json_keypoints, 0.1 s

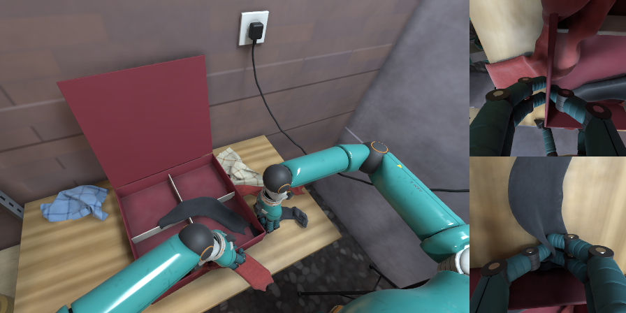R 450 5 756, -5 -1 -100, -100 -8 5, 0, tips 0 -4 140, 12 7 143, -12 7 143. L 399 133 789, 4 -47 -88, 100 8 0, 0, tips 0 7 144, 12 -7 146, -12 -7 146. Base. Camera 224 278 1447, 56 -34 -75, -43 -90 8
{"right": {"points": [455.9, 5.7, 875.8, 460.1, 5.8, 755.5, 440.2, 4.2, 756.5], "thumb": [0.0, -4.4, 139.6], "index": [11.5, 7.0, 143.0], "middle": [-11.5, 7.1, 142.8]}, "left": {"points": [394.3, 189.3, 894.8, 408.7, 133.9, 788.8, 388.8, 132.3, 788.8], "thumb": [0.0, 7.2, 144.4], "index": [11.5, -7.3, 146.0], "middle": [-11.5, -7.1, 146.4]}, "base": [0.0, 0.0, 0.000]}

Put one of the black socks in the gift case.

{"right": {"points": [454.3, 6.1, 875.7, 458.4, 6.2, 755.4, 438.5, 4.6, 756.4], "thumb": [0.0, 15.4, 127.8], "index": [11.5, -11.2, 134.1], "middle": [-11.5, -10.9, 134.8]}, "left": {"points": [394.1, 189.3, 895.3, 408.8, 134.0, 789.4, 388.8, 132.3, 789.4], "thumb": [0.0, -21.5, 125.0], "index": [11.5, 18.2, 131.8], "middle": [-11.5, 20.6, 130.5]}}
